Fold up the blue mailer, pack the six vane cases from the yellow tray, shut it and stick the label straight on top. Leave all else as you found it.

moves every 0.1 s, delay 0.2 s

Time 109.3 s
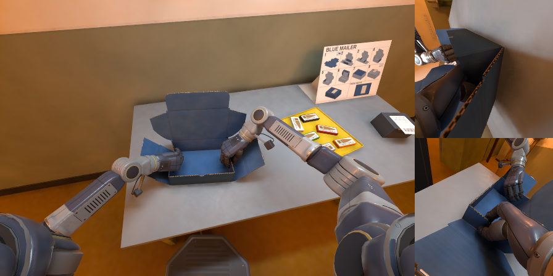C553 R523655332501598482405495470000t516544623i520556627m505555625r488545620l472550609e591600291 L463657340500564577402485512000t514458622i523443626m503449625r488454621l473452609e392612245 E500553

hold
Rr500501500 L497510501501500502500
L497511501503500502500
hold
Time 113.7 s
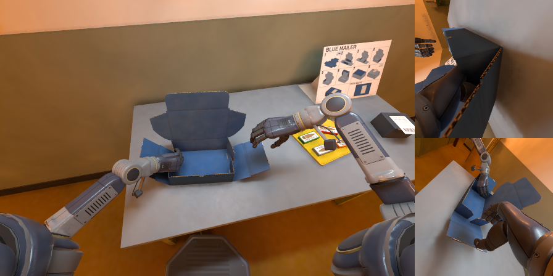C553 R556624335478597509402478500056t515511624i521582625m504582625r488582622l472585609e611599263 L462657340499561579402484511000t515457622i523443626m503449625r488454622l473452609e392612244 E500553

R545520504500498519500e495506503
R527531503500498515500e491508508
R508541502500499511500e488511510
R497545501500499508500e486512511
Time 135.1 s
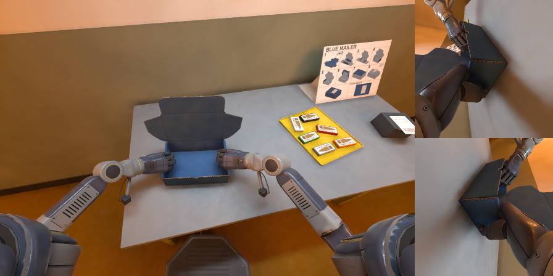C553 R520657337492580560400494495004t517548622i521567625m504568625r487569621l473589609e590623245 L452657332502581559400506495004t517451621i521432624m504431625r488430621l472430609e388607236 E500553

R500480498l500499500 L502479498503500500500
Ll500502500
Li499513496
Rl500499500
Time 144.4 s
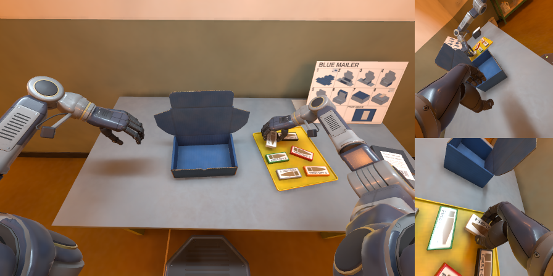C553 R573649363500600500403500525038t516519624i521573626m503573625r487572622l473569610e603594282 L431614331514599500401514498051t515486624i521420625m504419625r488419622l472417609e377581261 E500553

R470469474500516500500e514505473
R470478475500521500500e509508474
R473486477499525500500e506510475
R477493480500527501500e503510479
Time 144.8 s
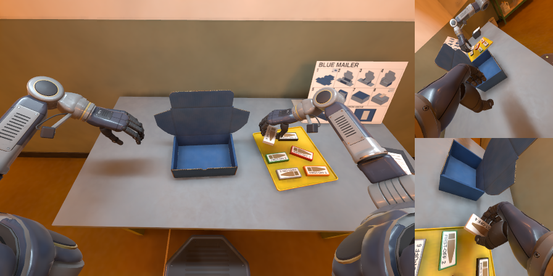C553 R562634354501600501410501543038t516519624i521573626m503573625r487572622l473569610e609595271 L431614331514599500401514498051t515486624i521420625m504419625r488419622l472417609e377580262 E500553

R478497483500528501500
R475498485500527501500t500523495m501493498
R469499486500527501500
R460499489500525501500
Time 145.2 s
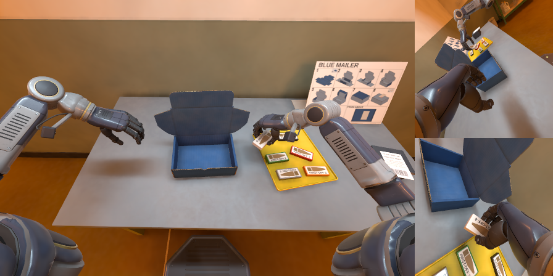C553 R552632346501600500435500576038t516519624i521573625m503573625r487572622l473569610e610600264 L431614331514599500401514498051t515486624i521420625m504419625r488419622l472417609e377581262 E500553

R452499492500521500500
R448499495500516500500e473506538
R447500498500512500500e469502542
R448500499500509500500e464501542
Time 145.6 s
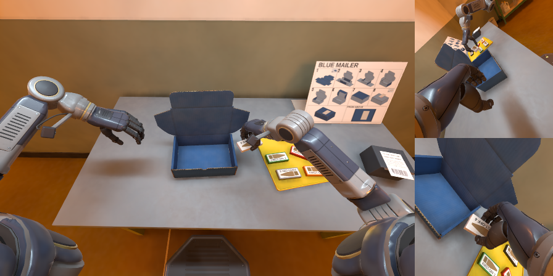C553 R533631342500600500464500593038t516519624i521572625m504572625r487572622l473569610e600605274 L431614331514599500401514498051t515486624i521420625m504419625r488419622l472417609e377581262 E500553

R448500499500509500500e460500539
R448499499500509500500e456497537
R448499498500508500500e453495534
R448500498500508500500e451494530
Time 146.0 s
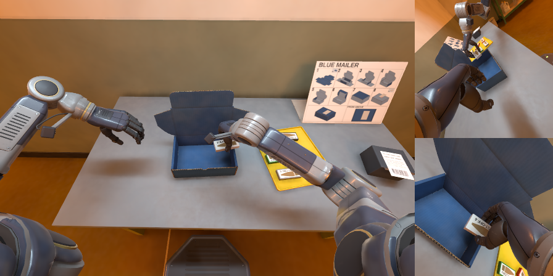C553 R510632341500600500478500598038t516519624i521572625m504572625r487572622l473569610e583605291 L431614331514599500401514498051t515486624i521420625m504419625r488419622l472417609e377581262 E500553

R449501499500508500500e450493524
R454510499501507501500e455496515
R463521498501506501500
R480533498
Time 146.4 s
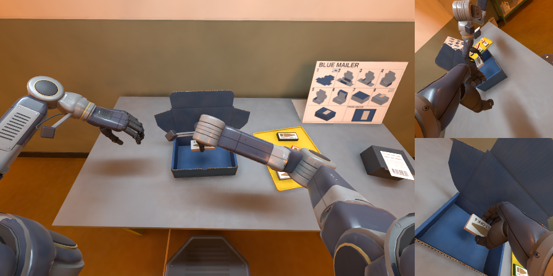C553 R487632341501600499491501600038t516519624i521572625m504572625r487572622l473569610e562603302 L432614331514599500401514498051t515486624i521420625m504419625r488419622l472417609e377581262 E500553

R495541499500501500500t499523494
R502543499e502513488
R502539499e502511490
R501528499e501508493
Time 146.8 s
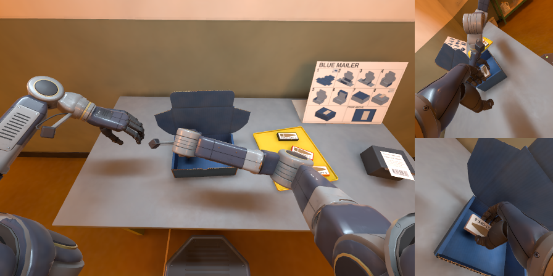C553 R479648341501600499495501600038t515519624i521572625m504572625r487572622l473569610e558608298 L432614331514599500401514498051t515486624i521420625m504419625r488419622l472417609e378580262 E500553

R501516499
R501506499
hold
hold
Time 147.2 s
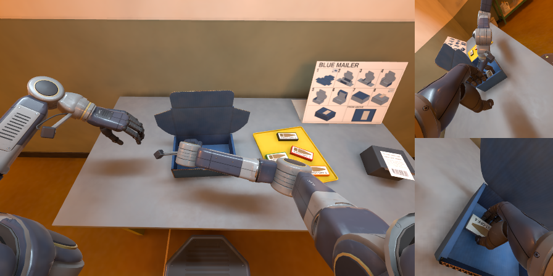C553 R479659341501600500495500600038t515519624i521572625m504572625r487572622l473569610e558610296 L432614331514599500401514498051t515486624i521420625m504419625r488419622l472417609e377581262 E500553

hold
hold
R502499498
R503499498
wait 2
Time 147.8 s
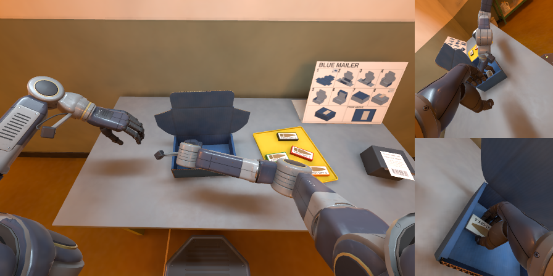C553 R480659341500600500495500600038t515519624i521572625m504572625r487572622l473569610e558610296 L432614331514599500401514498051t515486624i521420625m504419625r488419622l472417609e377581262 E500553

hold
Rt500513498i500493499m500496499r501498500
Rt500501500i500499500m500499500r500499500
Rt500499500i500501500m500501500r500501500l500502500
Rt500498500i500503500m500503500r500503500l500503500
Rt500497500i500504500m500504500r500505500l500505500
Rt500494500i500507500m500507500r500508500l500510500
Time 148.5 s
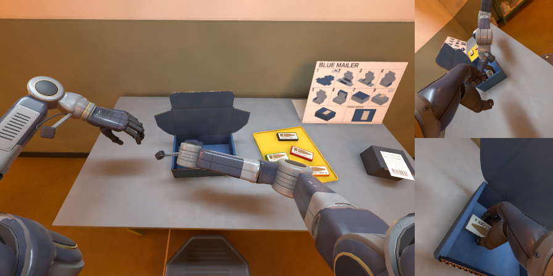C553 R480659341500600500495500600042t515516624i521574626m504573625r487573622l473570610e558610296 L432614331514599500401514498051t515486624i521420625m504419625r488419622l472417609e377581262 E500553

Rt500487500i500514500m500514500r500514500l500519499
Rt500488500i500514500m500514500r500514500l500518498
hold
hold
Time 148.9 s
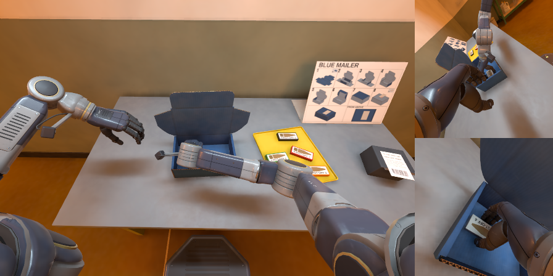C553 R480659341500600500495500600062t515507625i521585626m504585626r487585622l472586610e558610296 L432614331514599500401514498051t515486624i521420625m504419625r488419622l472417609e377581262 E500553

hold
hold
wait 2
R501489499
R501469499
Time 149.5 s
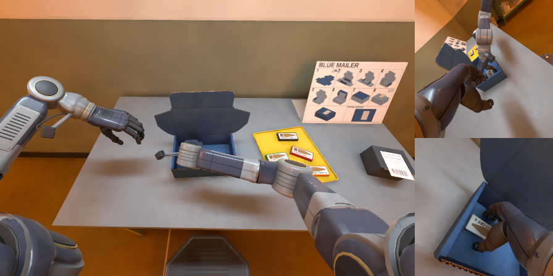C553 R480659341500600500495500600074t515502624i521591626m504591625r487592622l473593608e558610296 L432614331514599500401514498051t515486624i521420625m504419625r488419622l472417609e377581262 E500553

R501453499e499484514
R501448499e497480516
R509453499e503484512
R526466498e518493503
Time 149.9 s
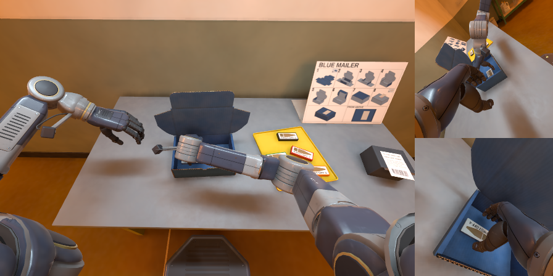C553 R480644341500600500495500600074t515502624i521591626m504591625r487592622l473593608e558605300 L432614331514599500401514498051t515486624i521420625m504419625r488419622l472417609e377581262 E500553

R541479499e533501494
R550491499500499500500e541505485
R553498498e544508478
R553500497e542508474
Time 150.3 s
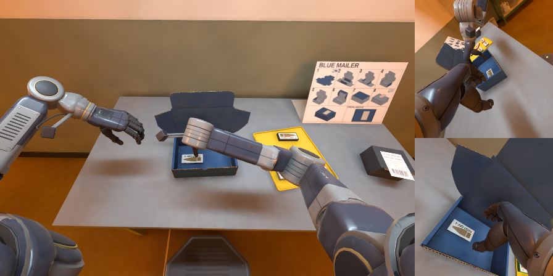C553 R493631341500600500495500600074t515502624i521591626m504591625r487592622l473593608e571604298 L432614331514599500401514498051t515486624i521420625m504419625r488419622l472417609e378581262 E500553

R552499498500499500500e540506471
R552499498e538505467
R553499499e535503465
R553499499e532501464
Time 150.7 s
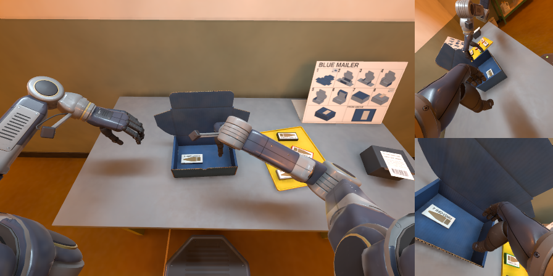C553 R515631340500600500493500600074t515502624i521591626m504591625r487592622l473593608e589607285 L431614331514599500401514498051t515486624i521420625m504419625r488419622l472417609e377581262 E500553

R553500498500499500500e529500462
R553500499500498500500e526498462
R553501499500497499500
R552503500500496499500
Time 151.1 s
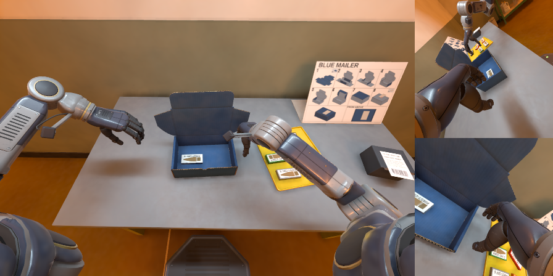C553 R538631340500600500492500600074t515502624i521591626m504591625r487592622l473593608e602608268 L431614331514599500401514498051t515486624i521420625m504419625r488419622l472417609e377581262 E500553

R550510501500496500500
R546521501500497500500e508499466
R543529501500498500500
R540533501
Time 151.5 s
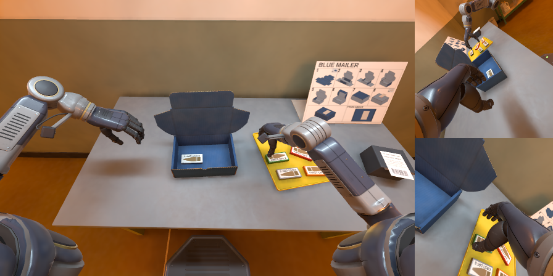C553 R561635341500600500486500599074t515502624i521591626m504591625r487592622l473593608e608607251 L431614331514599500401514498051t515486624i521420625m504419625r488419622l472417609e377581262 E500553

R531528501500499500500
R516514500
hold
hold
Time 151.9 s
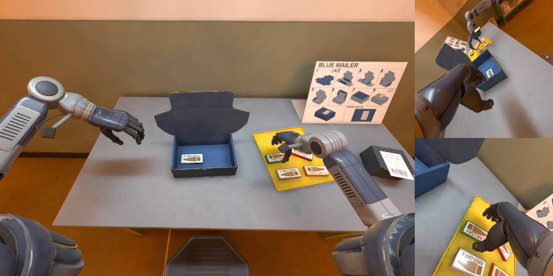C553 R576647342500600500484500599074t515502624i521591626m504591625r487592622l473593608e607608243 L431614331514599500401514498051t515486624i521420625m504419625r488419622l472417609e377581262 E500553

hold
hold
R499499499
hold
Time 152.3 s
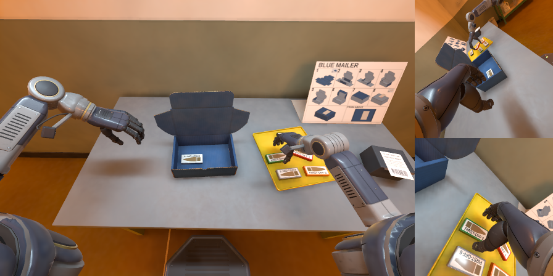C553 R576648342500600500484500599074t515502624i521591626m504591625r487592622l473593608e608608243 L431614331514599500401514498051t515486624i521420625m504419625r488419622l472417609e377581262 E500553

hold
hold
R498513498t500507500i500494500m500493500r500493500l500489501
R497526498t500511500i500489500m500488500r500489500l500484501
R498527499t500511500i500489500m500488500r500489500l500486501
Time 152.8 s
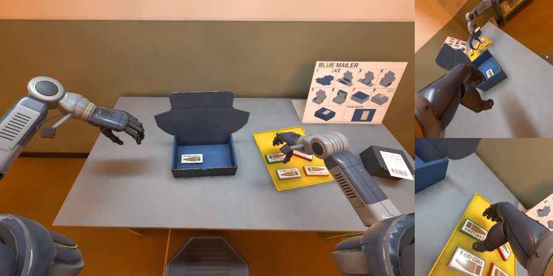C553 R576648342500600500484500599074t515502625i521591626m504591625r487591622l473592608e607610243 L431614331514599500401514498051t515486624i521420625m504419625r488419622l472417609e377581262 E500553

R500521499t500510500i500489500m500488500r500488500l500489500e496505498
R501512499t500510500i500488500m500488500r500488500l500494500
Rt500510500i500492500m500500499r500495500l500495500
Rt500501500i500494500m500504500r500494500
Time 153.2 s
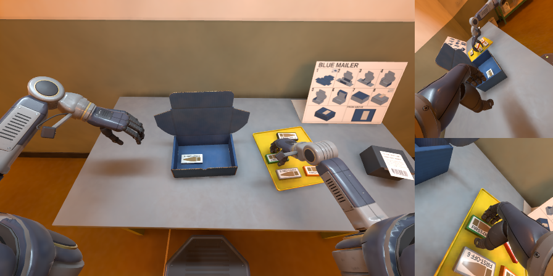C553 R575659341500600500484500599046t515515625i521577626m504576626r487577622l473574609e604612241 L431614331514599500401514498051t515486624i521420625m504419625r488419622l472417609e377581262 E500553

Rt500504499i500497499m500497499r500499499l500497500
Rt501513497i500492498m500492499r500497499
Rt502523495i500489497m500490498r500497499
Rt502523495r500497500
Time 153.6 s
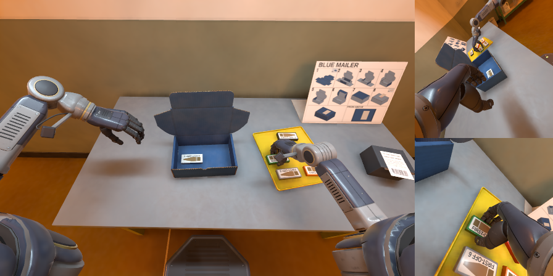C553 R575659341500600500484500599042t515516625i521572626m504574625r487572622l472570609e604612242 L431614331514599500401514498051t515486624i521420625m504419625r488419622l472417609e377581262 E500553

Rt501524494i499487497m500492498l500498500
R500496499
R499481499r501496499
R497464499t500523495i500486497
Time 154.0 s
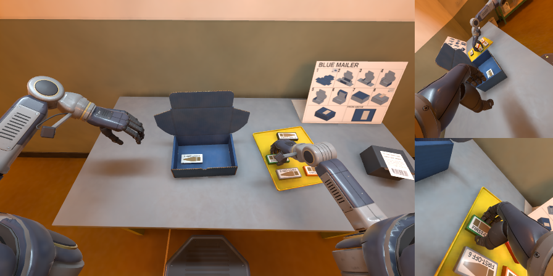C553 R575659341500600500484500599038t516518624i521572625m504572625r487571622l472568609e604612241 L431614331514599500401514498051t515486624i521420625m504419625r488419622l472417609e377581262 E500553

R489458499
R479459498500501500500e508489519
R468463497e505491525
R461468497500501500500e500495530
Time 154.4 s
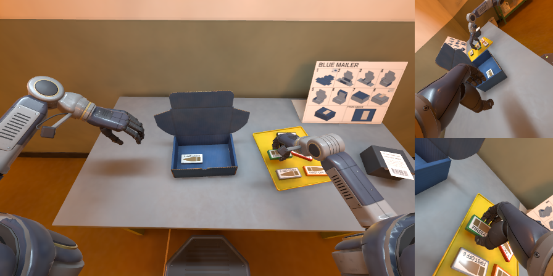C553 R571644341500600500485500599038t516518624i521572625m503571625r488571622l472567609e608608246 L431614331514599500401514498051t515486624i521420625m504419625r488419622l472417609e377581262 E500553

R455477497500503500500e494498535
R451485497500504500500
R449492498500504500500
R449497500500504500500
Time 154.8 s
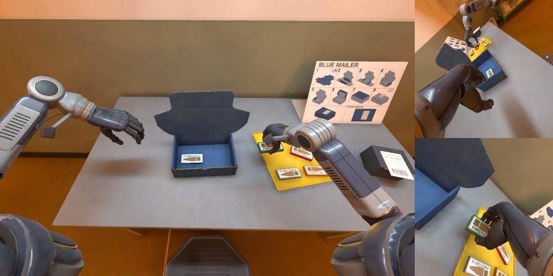C553 R553632340500600500488500599038t516518624i521572625m503571625r488571622l472567609e605607261 L431614331514599500401514498051t515486624i521420625m504419625r488419622l472417609e377581262 E500553

R449500501e475500542
R449501501500501500500e473498541
R449500502500501500500e468497539
R450502502e466497535
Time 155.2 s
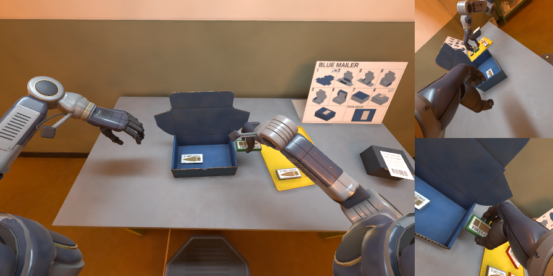C553 R531631341500600500493500600038t516518624i521572625m503571625r488571622l472567609e595608279 L431614331514599500401514498051t515486624i521420625m504419625r488419622l472417609e377581262 E500553

R456511501500501500500e469501524
R466523500e476506512
R482534499501501501500t499524494i500487497r500497499e488511497
R496541499e498514486
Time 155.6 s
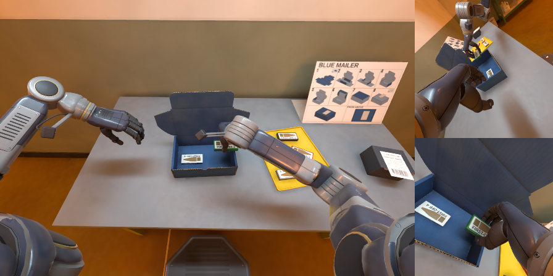C553 R510635342501600500494500600038t516518624i521572625m503571625r488571622l472567609e581608289 L432614331514599500401514498051t515486624i521420625m504419625r488419622l472417609e377581262 E500553

R502542499
R501537498
R500527499
R501516499
